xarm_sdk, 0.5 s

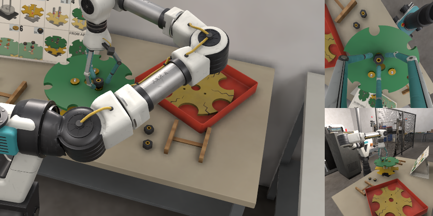R 449 -134 201, 0 1 -100, -24 97 1, 43, tips 0 -28 199, 24 14 199, -24 14 199. Base. Camera -632 -438 1140, 73 6 -68, 14 -99 7
arm.set_servo_cartesian([449.0, -133.9, 201.4, 179.4, 0.0, -166.1])
arm.set_gripper_position(211)
arm.move_thumb(0.0, -28.0, 198.9)
arm.move_index(24.4, 14.1, 199.4)
arm.move_middle(-24.5, 13.9, 199.2)
base.move(0.0, 0.0, 0.0)

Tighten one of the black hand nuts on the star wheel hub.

arm.set_servo_cartesian([448.9, -134.2, 201.6, 179.6, 0.3, -87.5])
arm.move_thumb(0.0, -27.8, 198.9)
arm.move_index(23.9, 14.4, 199.3)
arm.move_middle(-24.7, 13.9, 199.2)
base.move(0.1, 0.0, 0.0)
